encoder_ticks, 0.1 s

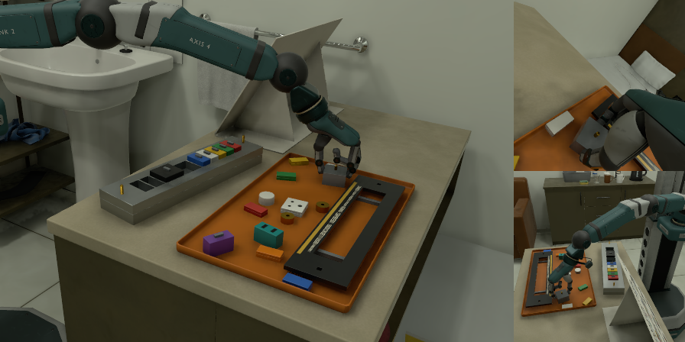R joints 65 73 34 36 13, 425 -717 32, 13 4 -99, 26 -96 0, 26, tips 15 18 124, 15 74 125, 7 44 69. Torso joints 559. Base. Camera -516 -1007 475, 81 41 -43, 47 -88 6
2783,2880,2433,2453,2193,26,15,18,124,15,74,125,7,44,69,559,0,0,2048

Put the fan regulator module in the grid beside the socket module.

2783,2872,2436,2457,2194,11,17,41,119,18,50,119,7,44,67,559,0,0,2048
